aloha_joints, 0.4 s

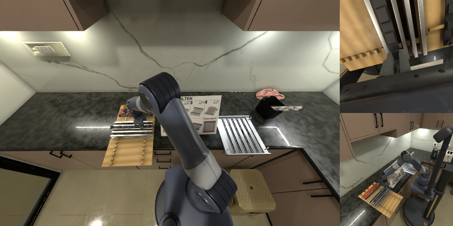R joints -42 52 77 0 51 -50, 439 349 112, 0 0 -100, 100 4 0, 15. Torso joints 575. Base. Head 0 52. Camera 16 155 786, 62 0 -78, 0 -100 0
[-0.742, 0.909, 1.338, 0.001, 0.886, -0.866, 0.14, 0.575, 0.000, 0.000, 0.000, 0.000, 0.899]

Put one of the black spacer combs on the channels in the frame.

[-0.696, 0.686, 1.680, 0.000, 0.774, -0.906, 0.00, 0.575, 0.000, 0.000, 0.000, -0.001, 0.898]
